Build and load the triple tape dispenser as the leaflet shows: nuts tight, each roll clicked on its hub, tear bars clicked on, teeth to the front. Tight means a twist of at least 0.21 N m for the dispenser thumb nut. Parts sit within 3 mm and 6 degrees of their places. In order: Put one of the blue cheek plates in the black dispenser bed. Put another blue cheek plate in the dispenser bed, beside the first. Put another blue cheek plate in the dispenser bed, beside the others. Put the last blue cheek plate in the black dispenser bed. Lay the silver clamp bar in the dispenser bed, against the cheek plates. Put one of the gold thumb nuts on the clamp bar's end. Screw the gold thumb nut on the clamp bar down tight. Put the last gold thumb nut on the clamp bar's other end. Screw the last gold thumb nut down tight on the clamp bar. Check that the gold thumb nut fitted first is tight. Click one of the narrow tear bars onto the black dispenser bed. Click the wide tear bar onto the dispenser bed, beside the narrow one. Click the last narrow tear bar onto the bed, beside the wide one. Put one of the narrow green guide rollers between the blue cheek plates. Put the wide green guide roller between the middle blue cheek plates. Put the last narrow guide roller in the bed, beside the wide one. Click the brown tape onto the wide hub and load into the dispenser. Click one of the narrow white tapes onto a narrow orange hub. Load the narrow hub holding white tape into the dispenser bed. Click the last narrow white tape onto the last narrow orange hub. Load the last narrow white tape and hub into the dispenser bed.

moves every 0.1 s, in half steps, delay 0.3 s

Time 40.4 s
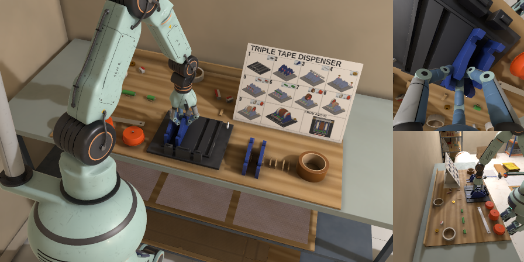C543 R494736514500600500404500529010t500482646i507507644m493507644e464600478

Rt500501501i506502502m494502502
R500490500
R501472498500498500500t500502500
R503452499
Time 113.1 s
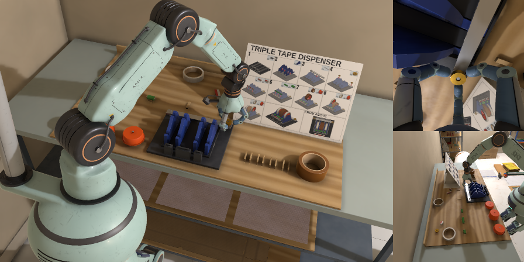C543 R538746523500600500546500589034t500475633i522512633m479512632e489622485

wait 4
R499500502500456500500i499500500
R499500502500412500500
R499500502500398500500
R499500502500396500500
R499500502500396500500
R498500499500404500500
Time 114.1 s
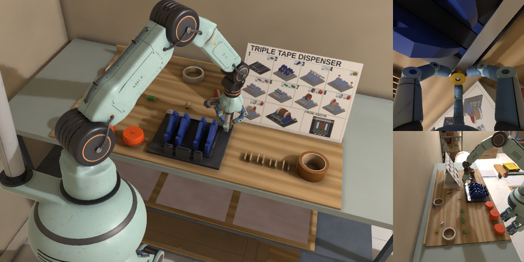C543 R537746523500600500515500599034t500475633i521513633m479512632e489623485

R498500499500440500500
R500500500500480500500
hold
Rt500505500i496497500m504498500
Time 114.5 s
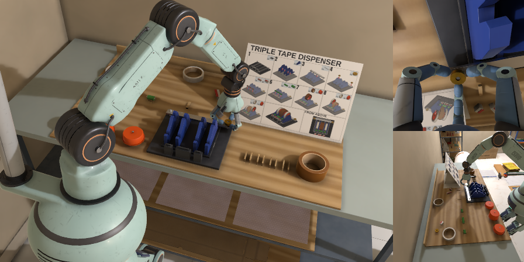C543 R537746523500600500442500582033t500475633i521513633m479512632e489623485

hold
Rt500505500i496497500m504497500
Rt500499500m504497500
R500500500500508500500i500500499m504497500
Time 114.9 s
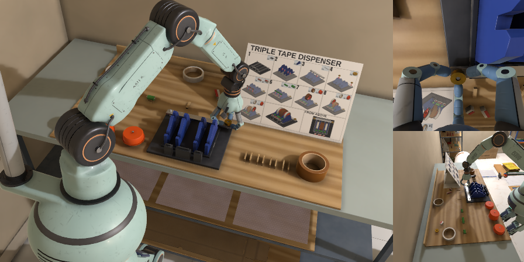C543 R537746523500600500435500576032t500476633i521512633m479512633e489623485

R500500500500546500500m504498500
R502500501500588500500t500502499i497498499m502499499
R503500499500604500500t500505498i493496497m505497497
R501500496500608500500t500508496i490494495m508494494
